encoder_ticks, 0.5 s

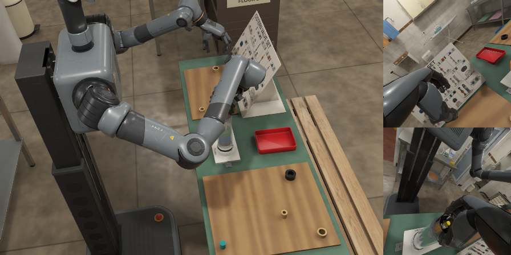R joints 53 32 -44 96 99 -97 -72, 481 -10 227, 0 0 -100, -75 67 0, 40, tips 16 19 123, 26 77 125, 6 75 124, -13 40 64. L joints 1 46 4 127 45 -82 14, 515 334 252, 0 0 -100, -98 19 0, 50, tips 17 -13 124, 27 -80 125, 6 -80 125, -13 -41 66. Torso joints 777. Base. Camera 283 -1166 1310, 4 71 -70, 99 -14 -8
2656,2417,1544,3135,3172,941,1232,40,16,19,123,26,77,125,6,75,124,-13,40,64,2060,2568,2091,3490,2555,1115,2207,50,17,-13,124,27,-80,125,6,-80,125,-13,-41,66,777,0,0,2048

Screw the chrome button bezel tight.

2548,2498,1572,3299,3032,1131,1574,25,19,46,116,24,59,121,6,61,120,-13,40,58,2061,2568,2091,3489,2554,1115,2207,51,17,-13,124,26,-81,125,6,-80,125,-13,-40,66,777,0,0,2048
